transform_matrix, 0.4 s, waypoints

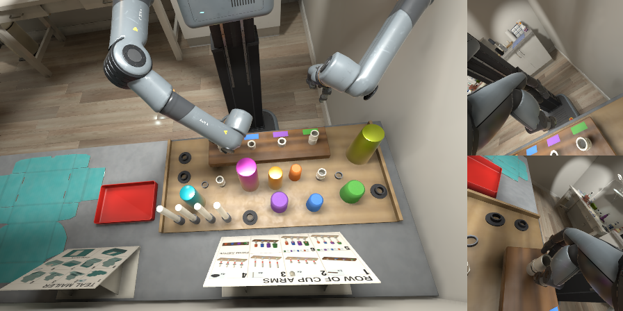R 367 -105 106, 0 0 -100, -61 -79 0, 43, tips 17 17 123, 26 76 125, 6 76 124, -13 41 67. L 324 261 270, 2 -1 -100, 100 0 2, 42, tips 17 -17 123, 26 -76 124, 6 -77 125, -13 -40 67. Base. Camera 848 23 948, -44 -9 -89, 9 99 -14
right matrix: 0.792 -0.610 -0.003 0.367 -0.610 -0.792 0.004 -0.105 -0.004 -0.001 -1.000 0.106; gripper: 0.043; thumb: 0.017 0.017 0.123; index: 0.026 0.076 0.125; middle: 0.006 0.076 0.124; ring: -0.013 0.041 0.067
left matrix: -0.004 1.000 0.017 0.324 1.000 0.004 -0.011 0.261 -0.011 0.017 -1.000 0.270; gripper: 0.042; thumb: 0.017 -0.017 0.123; index: 0.026 -0.076 0.124; middle: 0.006 -0.077 0.125; ring: -0.013 -0.040 0.067
base: 0.000 0.000 0.000

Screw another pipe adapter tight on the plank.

right matrix: 0.963 0.270 0.002 0.368 0.270 -0.963 -0.007 -0.105 0.000 0.007 -1.000 0.106; index: 0.026 0.077 0.125; middle: 0.006 0.077 0.124; ring: -0.013 0.040 0.067
left matrix: 0.003 1.000 0.015 0.324 1.000 -0.003 -0.009 0.260 -0.009 0.015 -1.000 0.270; gripper: 0.044; thumb: 0.018 -0.017 0.123; middle: 0.006 -0.077 0.124; ring: -0.013 -0.040 0.066
